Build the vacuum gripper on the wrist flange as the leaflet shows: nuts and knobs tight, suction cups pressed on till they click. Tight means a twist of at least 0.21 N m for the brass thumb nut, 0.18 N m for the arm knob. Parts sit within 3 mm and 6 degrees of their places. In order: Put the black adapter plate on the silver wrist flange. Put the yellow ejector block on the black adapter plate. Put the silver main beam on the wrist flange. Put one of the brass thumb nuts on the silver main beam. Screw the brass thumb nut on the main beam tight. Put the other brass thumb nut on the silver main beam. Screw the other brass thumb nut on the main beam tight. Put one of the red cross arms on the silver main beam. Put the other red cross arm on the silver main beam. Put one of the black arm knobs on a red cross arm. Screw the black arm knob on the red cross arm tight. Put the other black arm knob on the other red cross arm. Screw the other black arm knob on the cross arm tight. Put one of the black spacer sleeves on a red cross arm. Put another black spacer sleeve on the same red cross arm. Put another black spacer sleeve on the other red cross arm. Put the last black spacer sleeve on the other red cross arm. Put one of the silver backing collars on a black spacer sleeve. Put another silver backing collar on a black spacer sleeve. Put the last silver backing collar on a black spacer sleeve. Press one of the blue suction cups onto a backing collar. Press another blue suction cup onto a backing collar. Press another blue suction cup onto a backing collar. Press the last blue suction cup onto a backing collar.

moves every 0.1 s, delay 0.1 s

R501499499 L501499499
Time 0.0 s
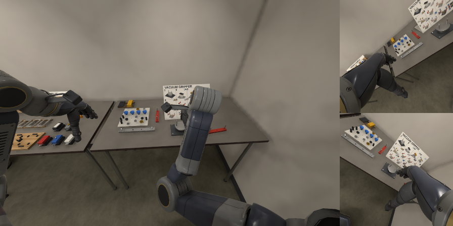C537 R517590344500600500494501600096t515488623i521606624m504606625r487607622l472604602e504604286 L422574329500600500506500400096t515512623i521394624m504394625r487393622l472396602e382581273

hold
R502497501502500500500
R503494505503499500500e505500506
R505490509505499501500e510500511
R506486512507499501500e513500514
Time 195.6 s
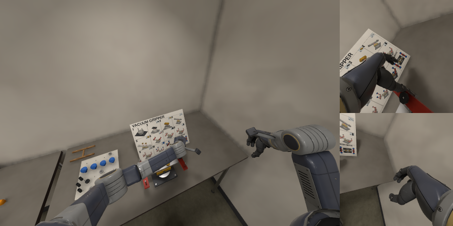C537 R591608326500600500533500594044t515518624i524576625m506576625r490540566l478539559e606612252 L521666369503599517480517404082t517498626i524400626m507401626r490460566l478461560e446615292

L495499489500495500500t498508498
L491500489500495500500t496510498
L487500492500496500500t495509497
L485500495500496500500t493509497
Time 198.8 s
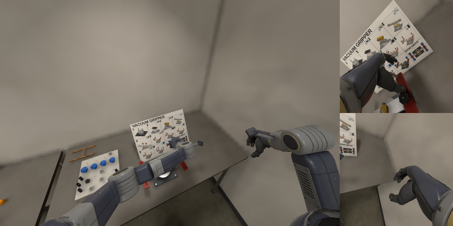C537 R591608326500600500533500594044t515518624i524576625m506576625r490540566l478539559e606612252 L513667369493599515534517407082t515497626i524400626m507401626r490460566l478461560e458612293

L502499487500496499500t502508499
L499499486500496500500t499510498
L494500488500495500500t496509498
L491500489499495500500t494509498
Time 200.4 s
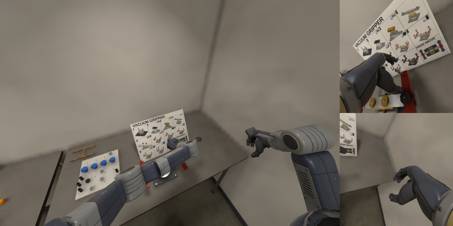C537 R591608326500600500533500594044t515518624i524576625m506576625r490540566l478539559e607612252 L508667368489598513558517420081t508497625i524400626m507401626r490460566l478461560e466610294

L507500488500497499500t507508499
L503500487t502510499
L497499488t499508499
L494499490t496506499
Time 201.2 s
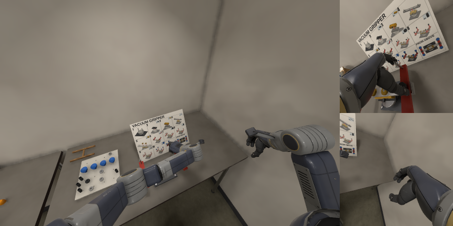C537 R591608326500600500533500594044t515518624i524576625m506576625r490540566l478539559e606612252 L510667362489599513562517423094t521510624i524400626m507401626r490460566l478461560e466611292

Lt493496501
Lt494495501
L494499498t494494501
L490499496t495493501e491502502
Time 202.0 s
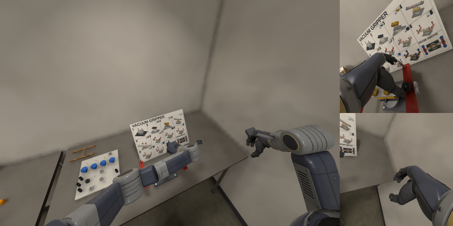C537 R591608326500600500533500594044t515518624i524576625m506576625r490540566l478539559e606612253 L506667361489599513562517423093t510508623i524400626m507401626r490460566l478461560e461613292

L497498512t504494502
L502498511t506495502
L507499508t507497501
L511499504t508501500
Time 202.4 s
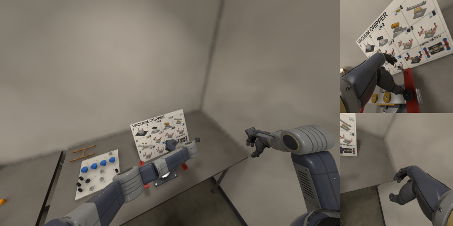C537 R591608326500600500533500594044t515518624i524576625m506576625r490540566l478539559e607612252 L505667366489599513561517423085t509501625i524400626m507401626r490460566l478461560e463611294

L512499500t508504500
L511499496t505507499
L509499491t503509499
L506499487t501511498
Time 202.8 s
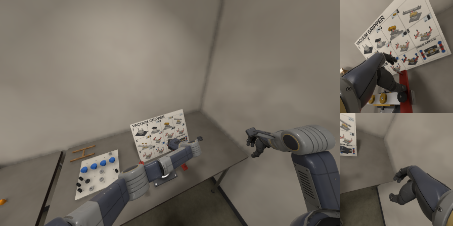C537 R591608326500600500533500594044t515518624i524576625m506576625r490540566l478539559e606612252 L509667367489599513561517423081t517496626i524400626m507401626r490460566l478461560e468608294

L502499486t497511498
L497500486t495510498
L492500488t493508498
L488500492t493504498
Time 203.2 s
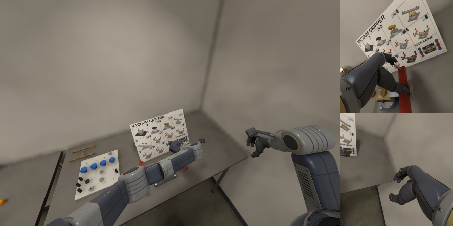C537 R591608326500600500533500594044t515518624i524576625m506576625r490540566l478539559e606612252 L511666362489599513562517423092t521508624i524400626m507401626r490460566l478461560e466610292

L488500498t495500499
L488500503t496498500
L491500506t498496501
L494500509t499494502
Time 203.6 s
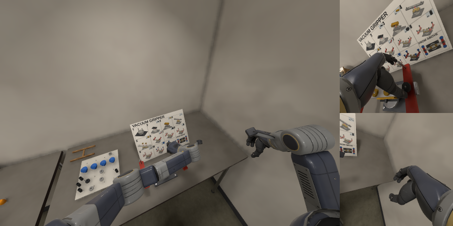C537 R591608326500600500533500594044t515518624i524576625m506576625r490540566l478539559e606612253 L507667362489599513561517423096t514513622i524400626m507401626r490460566l478461560e462613292

L497499511t501492502
L501499512t505490503
L505499510t509488504
L510498506t513491503
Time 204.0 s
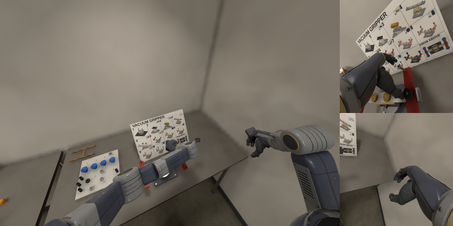C537 R591607327500600500533500594044t515518624i524576625m506576625r490540566l478539559e607612253 L505667366489599512561517422094t505510622i524400626m507401626r490460566l478461560e463611294

L513498502t516494503
L515499497t518500502
L512499492t513506500
L507499487t506509499
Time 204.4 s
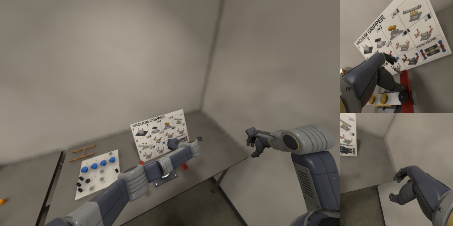C537 R591608326500600500533500594044t515518624i524576625m506576625r490540566l478539559e607612252 L510667367489599513561517423079t518495626i524400626m507401626r490460566l478461560e468609293

L500498487t497506499
L496499488t493505499
L492500490t492503499
L489500492t490502499
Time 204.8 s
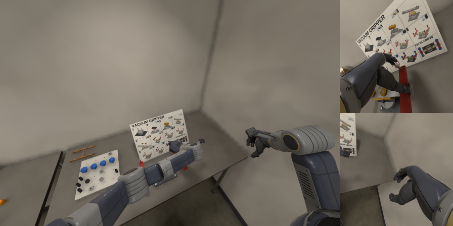C537 R591608326500600500533500594044t515518624i524576625m506576625r490540566l478539559e606612252 L511666363489599513561517423088t524504625i524400626m507401626r490460566l478461560e466611292

L487500497t489500500
L485500502t490496500e490500503
L487499507t492493501
L490499511t495490502
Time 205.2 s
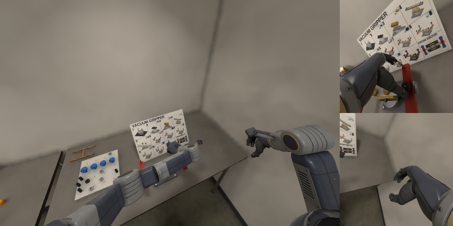C537 R591608326500600500533500594044t515518624i524576625m506576625r490540566l478539559e606612253 L507667361489599513561517423096t515514622i524400626m507401626r490460566l478461560e461613292

L496499512t498491501
L501499512t501493501
L507499509t502497499
L511499505t504502500
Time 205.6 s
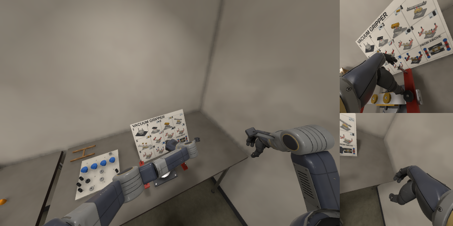C537 R591608326500600500533500594044t515518624i524576625m506576625r490540566l478539559e607612252 L505667366489599513561517423086t508502624i524400626m507401626r490460566l478461560e463611294

L512499499t505505501
L512500494t507508501
L511500489t506510499
L508499485t506515497
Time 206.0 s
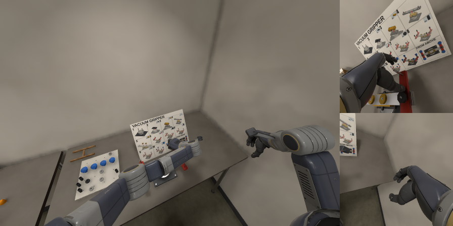C537 R591608326500600500533500594044t515518624i524576625m506576625r490540566l478539559e606612252 L510667368488598513561517423080t512495626i524400626m507401626r490460566l478461560e468608294

L505499482t504519496
L499500481t499524495
L495500483t495528494
L489500486t490530493
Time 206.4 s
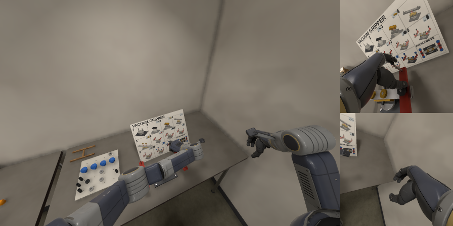C537 R591608326500600499533500594044t515518624i524576625m506576625r490540566l478539559e607612251 L511666363489598514562518423076t527492627i524400626m507401626r490460566l478461560e467610292

L486500491t488525493
L485500496t483525493
L486500500t478521493
L488501504t475514495
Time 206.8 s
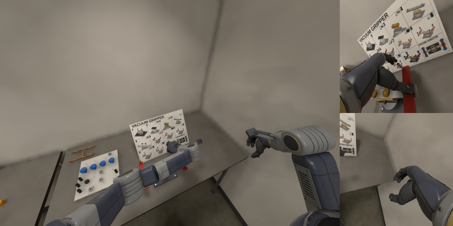C537 R591608326500600500533500594044t515518624i524576625m506576625r490540566l478539559e606612251 L507666362489598514563518424095t536511622i524400626m507401626r490460566l478461560e461613291

L492501506t473508497
L497500507t472502499
L502500506t472496500
L505500503t474491501
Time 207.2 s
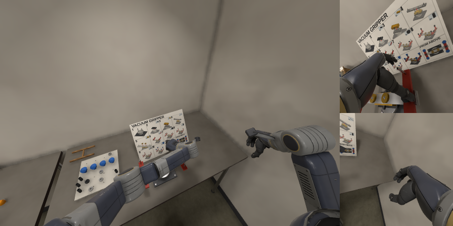C537 R590608326500600500533500594044t515518624i524576625m506576625r490540566l478539559e606612252 L506667366489598514563517424096t528523618i524400626m507401626r490460566l478461560e463611293

L507499499t476487501
L507499495t479486501
L505500491t481485499
L502500487t485492498
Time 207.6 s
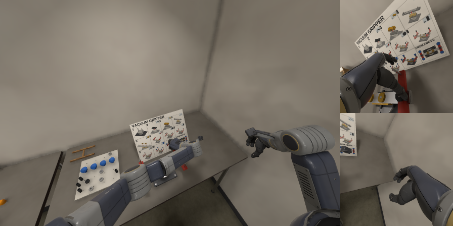C537 R590608326500600500533500594044t515518624i524576625m506576625r490540566l478539559e606612252 L510667367489598513563517424096t513514621i524400626m507401626r490460566l478461560e469608293

L496500484t489498497
L491500483t489503497
L487501485t489503497
L485500491t496499499e484507500
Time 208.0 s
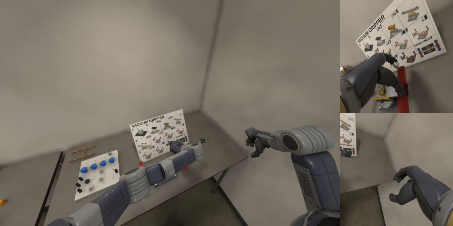C537 R590608326500600500533500594044t515518624i524576625m506576625r490540566l478539559e606612252 L511667362489599513562517424094t510510621i524400626m507401626r490460566l478461560e467610291

L486498496t503499502e486504502
L487496499t507498504
L489492501t506498504
L493489501
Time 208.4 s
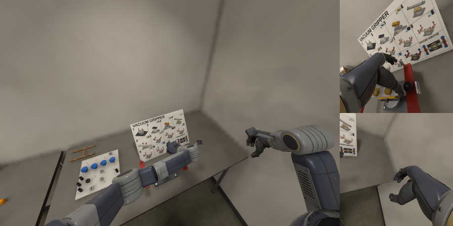C537 R591607326500600500533500594044t515518624i524576625m506576625r490540566l478539559e607612253 L506666361489599513561517423091t507507623i524400626m507401626r490460566l478461560e461613292

L496491500t505500501
hold
hold
hold
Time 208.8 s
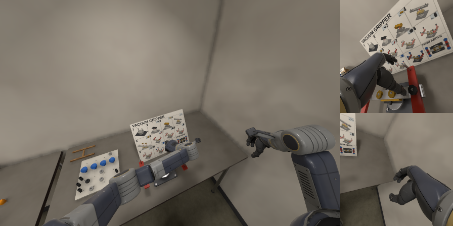C537 R591608326500600500533500594044t515518624i524576625m506576625r490540566l478539559e606612252 L504663361489599513561517423090t514506625i524400626m507401626r490460566l478461560e459613292

L501500499t501501500
L507500495498500498500t500493500i500509500m500508500
L513499491496500497500t500490500i500511500m500511500
L516500488495500496500t500491499i500510499m500511499
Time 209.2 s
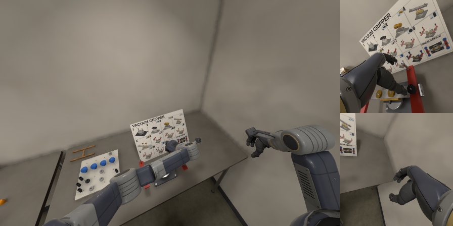C537 R591608326500600500533500594044t515518624i524576625m506576625r490540566l478539559e607612252 L506663361490599511562515423086t515504625i524403626m507403626r490460566l478461560e460613292

L517503488494500495500t500492499i500510499m500512499
L516507489494500495500t500491500i500512500m500512500
L514509490495500496500t500489500i500513500m500512500
L508510494497500497500t500489500i500505500m500505500
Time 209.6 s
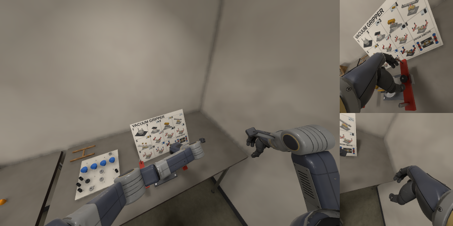C537 R591608326500600500533500594044t515518624i524576625m506576625r490540566l478539559e606612252 L514665356496600503562505422057t515492624i524419625m507420625r490460566l478461560e464612292

L502509497498500498500t500496500
L499506498t501492499i500506500m499506499r500500499l501500499
Lt500498500i500503500m500502500r500500501l501500500
Lt500491498i500504499m500504499r500499500
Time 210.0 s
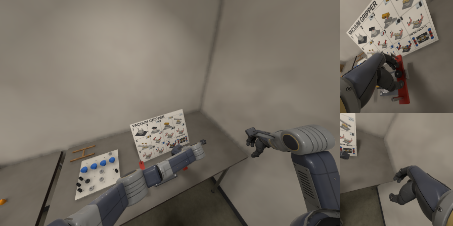C537 R591608326500600500533500594044t515518624i524576625m506576625r490540566l478539559e606612252 L516669354499600499562500422040t515482624i524426625m506426625r490460566l479461559e466612291

Lt499500500i500499500m500499500
Lt500498501i500503501m500503501
Lt500492501i500510501m500510501
Lt500489500i500511500m500511500r500501500
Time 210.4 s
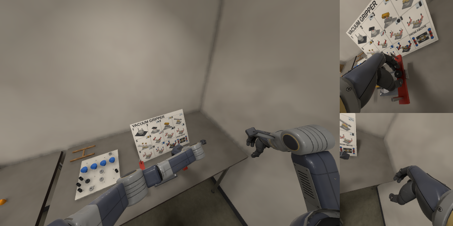C537 R591608326500600500533500594044t515518624i524576625m506576625r490540566l478539559e606612252 L516669354499600499562500422034t515478624i524429625m506429625r490459566l479461560e466612291

Lt500493499i500504499m500503499
Lt502481494i498509497m499507497r500500498l500500498
Lt504466485i497516493m499515492r500500497
L499499499t505460480i497521492m499519491r500500497l501500497
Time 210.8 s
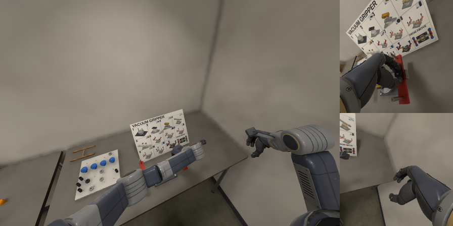C537 R591608326500600500533500594044t515518624i524576625m506576625r490540566l478539559e606612252 L516669354499600499562500422018t515470624i524436625m506437625r490460565l479461559e466612291

Li497521491r500500497
L499498499500503500500t506461480i496522491r500500497l501500497
L498499500500516500500t506462481i496520492r500500497
L498499500500531499500t506465483m500517492r500500497l500500498
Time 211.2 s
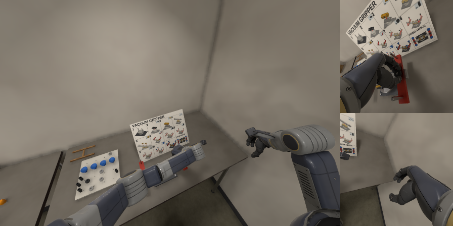C537 R591608326500600500533500594044t515518624i524576625m506576625r490540566l478539559e606612252 L516669354499600499561500421015t514468624i524437625m505438624r490460561l480461556e465612291

L498499500500538499500t504467484i498518493m500515493r500499497l500500498e461513495
L499499500501539500500t500469486i497517494m501512495
L501499500501540500500t496471488i497516494m501509496l500499498
L502499500500540499500t492473489m501506497r499499499
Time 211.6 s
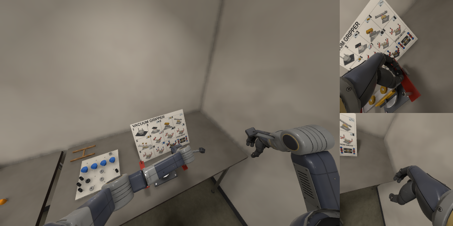C537 R591608327500600500533500594044t515518624i524576625m506576625r490540566l478539559e607612253 L516670354499600499514500401013t523468624i524437625m505442624r491460558l479461553e451618289

L502498499500540499500t489475490i498516495r499499499l500499499e471500499
L503498499500541499500t487476490i498515495m501503498l500499499
L503499498500541499500t485478491r500499499
L501499498500540499500t484478491m501506497l500499499
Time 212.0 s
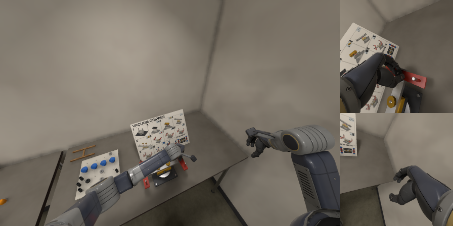C537 R591608326500600500533500594044t515518624i524576625m506576625r490540566l478539559e607612252 L516669354499600500456499410013t526467623i523437625m505441624r490459557l479459551e439619288

L498498499500540500500t484477490m501510496r500498499
L498498499501537499500t484474488m501512495
L495498503501523499500t497474489i499511496m500514494
hold
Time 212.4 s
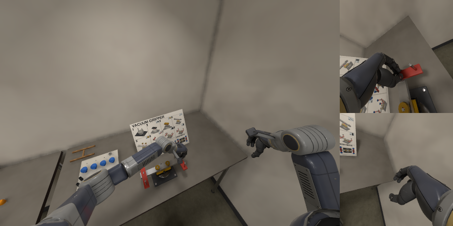C537 R591608326500600500533500594044t515518624i524576625m506576625r490540566l478539559e606612253 L517670353499600500414500449006t523463623i522445623m506438625r490457556l478458551e433614292

Lt495479491
Lt493487494i499507498m499513495
Lt495490496i499506498m499511496
Lt493497499i500500499m499506498r500501502l500501501
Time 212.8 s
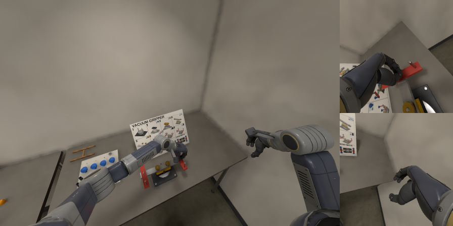C537 R591608327500600500533500594044t515518624i524576625m506576625r490540566l478539559e606612253 L517669353500600500410500456000t526456621i523445624m507439625r490457556l478458550e434613293

Lt491512502i501490501m500496499r500501504l501501503
Lt489522504i501483502m500489500r500504507l501502507
Lt489524503i500484502m500488500r500502507l500501505
Lt487525503i500492501r500501505
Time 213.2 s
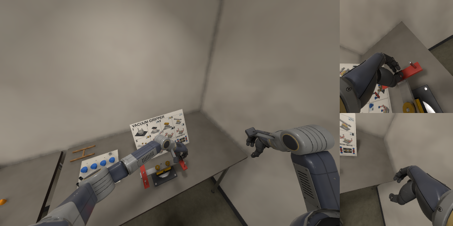C537 R591608327500600500533500594044t515518624i524576625m506576625r490540566l478539559e606612253 L517669354501600500410501456015t525462622i524432625m506432625r490460562l479460556e433613293

Lt485522501m500497500r500499503l500500502
Lt495505500r500500502
Lt501497500m500501500
Lt503494500l501500501
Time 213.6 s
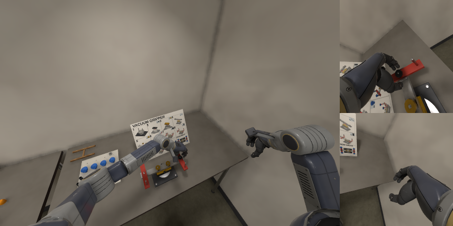C537 R591608326500600500533500594044t515518624i524576625m506576625r490540566l478539559e607612252 L516669354500600500411500455043t512485624i524427626m506426625r490460566l478461558e434613293

L500499497500498500500t503496500
L499500498500484501500
L498500499500469501500l500500501
L499499499500462500500
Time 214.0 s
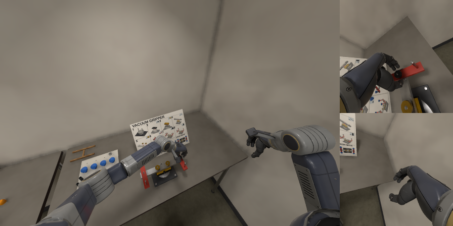C537 R591608326500600500533500594044t515518624i524576625m506576625r490540566l478539559e606612252 L516669354499600500419499441037t515480624i524427626m506427625r490460566l479461559e433614292

L499499499501461500500e512511492
L500499499501461500500
L500499499501463500500
L499499499500477500500
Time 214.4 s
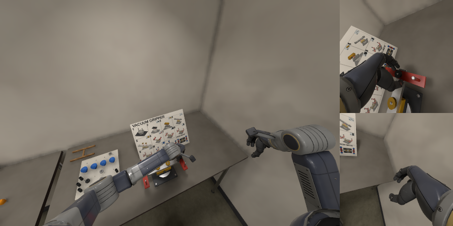C537 R591607326500600500533500594044t515518624i524576625m506576625r490540566l478539559e607612252 L516669354500600500465500406037t515480624i524427626m506427625r490460566l479461560e438619288

L498500499500492500500
hold
hold
L499499499
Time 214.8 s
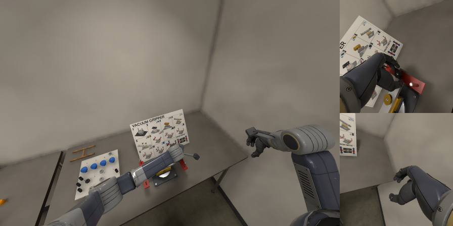C537 R591607326500600500533500594044t515518624i524576625m506576625r490540566l478539559e607612252 L516669354500600500478500402037t515480624i524427626m506427625r490460566l479461560e442620287

hold
Lt500493500i500509499m500508500
Lt500489500i500513499m500512500
Lt500489500i500508500m500511500
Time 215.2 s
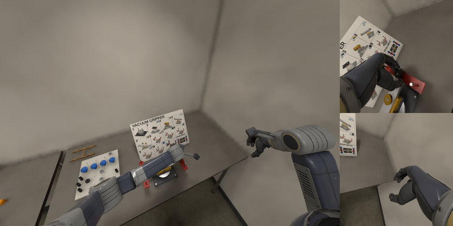C537 R591607326500600500533500594044t515518624i524576625m506576625r490540566l478539559e607612252 L516669354500600500478500402028t515476624i524433625m506432625r490460566l479461560e442619287

Lt500497500i500504500m500505500
Lt501494498i499503499m500502498r500500499l500500499
Lt502478492i498511496m499510495r500500497l500500498
Lt504464484i497517493m499517491l501500497
Lt504461481i497519492m499518491r500500497
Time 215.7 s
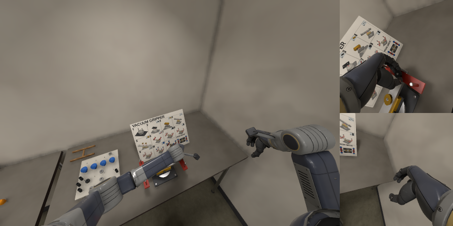C537 R591607326500600500533500594044t515518624i524576625m506576625r490540566l478539559e607612252 L516669354500600500478500402018t515471624i524438625m506438625r490460565l478461559e442619287

Lt504461481i497520492m499519491r500500497l501499498
Lr500500497l500500498
L499499500500509500500r500500497l500500498
L498499500500524501500t503464483i495518493r500500497l500500498e485495504
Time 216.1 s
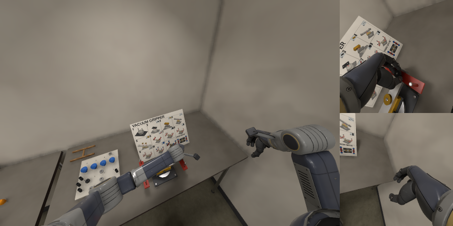C537 R591607326500600500533500594044t515518624i524576625m506576625r490540566l478539559e606612253 L516669354500600500478500402014t516469624i526440625m502439624r490460561l479460556e442619287

L497499500500535500500t502467485i496512495m504517492l500499498
L497499501500539500500t500471487i496512495m504515492r500499498l500499498
L498499500500540500500t495474489i496512495m503513494r500499498l500499498
L500499499500540499500t491476491i496514495m501511495
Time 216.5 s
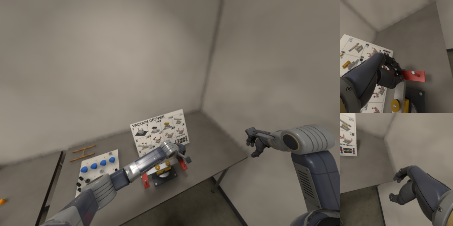C537 R591607327500600500533500594044t515518624i524576625m506576625r490540566l478539559e607612253 L516669354499600500437499422013t523468623i525440625m504441624r490460558l479459553e435617290

L500499498500531499500t490478491m501508496r499499499l500499499
L501499497500515499500t488479492m502506497l500499499
Lt485480492m502504498r500499499e500496503
Lt484480492i498516494r500498499
